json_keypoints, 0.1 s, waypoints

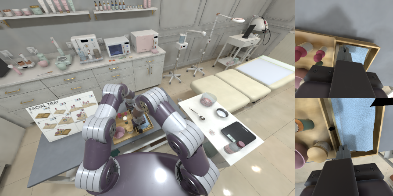R 382 69 53, 7 2 -100, 41 -91 1, 4. L 539 139 51, 6 3 -100, 41 -91 0, 4. Base. Head 0 48. Camera 22 2 803, 67 0 -75, 0 -100 0
{"right": {"points": [373.9, 66.1, 173.1, 377.2, 79.6, 53.3, 386.9, 57.8, 53.5]}, "left": {"points": [531.9, 135.8, 171.0, 544.0, 127.8, 51.3, 534.0, 150.1, 51.3]}, "base": [0.0, 0.0, 0.000], "head": [0.002, 0.839]}

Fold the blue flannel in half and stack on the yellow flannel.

{"right": {"points": [371.2, 67.4, 170.0, 375.6, 81.6, 50.5, 384.4, 62.0, 50.4]}, "left": {"points": [530.3, 138.2, 168.9, 541.6, 132.6, 49.2, 533.5, 150.8, 49.2]}, "base": [0.3, -0.5, 0.000], "head": [-0.007, 0.838]}
